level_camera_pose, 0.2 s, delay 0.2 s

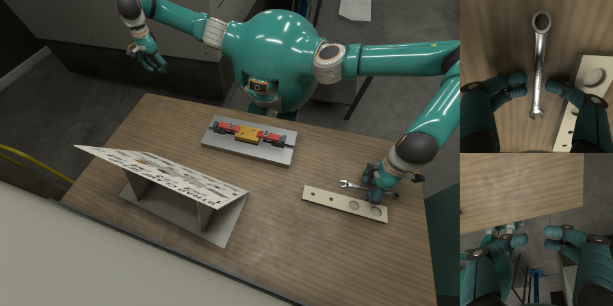R -343 497 733, 0 100 0, -86 0 51, 22, tips 0 -21 129, 12 19 130, -12 19 131. L 384 657 257, 0 100 0, -34 0 -94, 25, tips 0 21 129, 12 -21 131, -12 -21 131. Base. Camera 660, -8 84 54, 100 9 0
R414624433500600500414500551022t500500500i500500500m500500500 L596664314500600500466500406025t500500500i500500500m500500500 B500500500

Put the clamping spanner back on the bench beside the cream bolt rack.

R414624433500600500414500551034t500492500i500509500m500509499 L596660314500600500466500406028t500502500
